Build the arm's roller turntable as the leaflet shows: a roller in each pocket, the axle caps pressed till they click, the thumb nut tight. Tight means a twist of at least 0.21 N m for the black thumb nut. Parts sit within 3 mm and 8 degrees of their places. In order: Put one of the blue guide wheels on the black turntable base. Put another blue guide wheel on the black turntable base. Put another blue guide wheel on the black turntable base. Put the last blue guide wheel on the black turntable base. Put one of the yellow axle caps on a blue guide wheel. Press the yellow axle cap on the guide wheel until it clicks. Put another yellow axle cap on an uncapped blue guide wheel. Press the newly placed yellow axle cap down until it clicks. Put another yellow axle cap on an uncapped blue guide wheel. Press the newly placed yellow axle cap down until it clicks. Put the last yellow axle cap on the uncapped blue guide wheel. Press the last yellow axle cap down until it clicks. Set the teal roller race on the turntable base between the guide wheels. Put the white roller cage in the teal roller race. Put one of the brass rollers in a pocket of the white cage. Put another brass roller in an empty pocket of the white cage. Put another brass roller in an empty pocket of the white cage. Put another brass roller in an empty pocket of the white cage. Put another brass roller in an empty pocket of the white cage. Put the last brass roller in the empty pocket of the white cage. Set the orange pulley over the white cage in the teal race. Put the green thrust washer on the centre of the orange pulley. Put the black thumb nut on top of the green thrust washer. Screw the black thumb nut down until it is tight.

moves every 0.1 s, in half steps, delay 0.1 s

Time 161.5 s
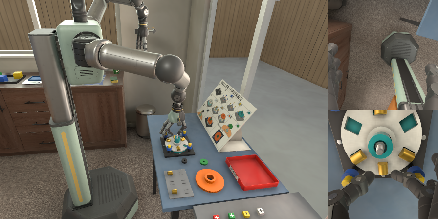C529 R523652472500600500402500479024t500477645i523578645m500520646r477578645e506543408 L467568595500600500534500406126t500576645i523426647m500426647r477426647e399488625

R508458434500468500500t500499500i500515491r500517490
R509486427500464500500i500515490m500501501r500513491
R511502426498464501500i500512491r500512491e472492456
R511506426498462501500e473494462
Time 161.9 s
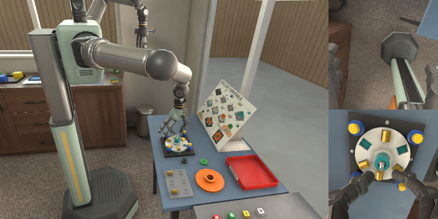C529 R525645458500600500411500455026t500477644i523596635m500521646r477595635e499539396 L467568595500600500534500406126t500576645i523426647m500426647r477426647e399488625

R510504429500462500500i500505496r500506495e468496457
R509504427500462500500
R508506425500462500500
R507506428500464500500
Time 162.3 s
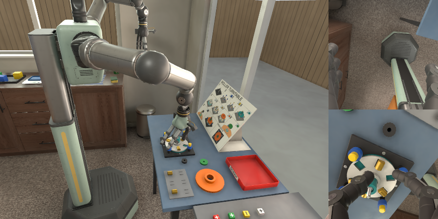C529 R528646442499600500427500431027t500477644i523603629m500521647r477602629e491539387 L467568595500600500534500406126t500576645i523426647m500426647r477426647e399488625

R503506428499462498500
R500506427499462498500e463514465
R494504427498462501500e464514466
R489504430498462501500
